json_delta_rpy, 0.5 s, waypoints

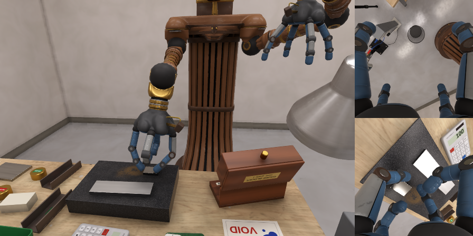R 1023 -201 101, 34 -13 -93, 3 -99 15, 26, tips 0 -23 177, 34 0 132, 0 23 179, -34 0 132. L 702 290 396, 0 0 -100, 0 -100 0, 195, tips 0 110 179, 110 0 179, 0 -110 179, -110 0 179. Camera 1555 -28 484, -92 -14 -37, -14 99 -3

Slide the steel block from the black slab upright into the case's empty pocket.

{"right": {"position": {"x": -0.2, "y": -4.9, "z": -12.7}, "rotation": {"roll": 0.5, "pitch": 0.0, "yaw": -2.4}, "thumb": {"thumb_x": 0.0, "thumb_y": -0.3, "thumb_z": 0.4}, "index": {"index_x": -0.4, "index_y": 0.0, "index_z": 0.2}, "middle": {"middle_x": 0.0, "middle_y": -0.7, "middle_z": -0.6}, "ring": {"ring_x": 0.1, "ring_y": 0.4, "ring_z": 0.1}}, "left": {"position": {"x": -0.2, "y": -0.2, "z": 0.2}}}
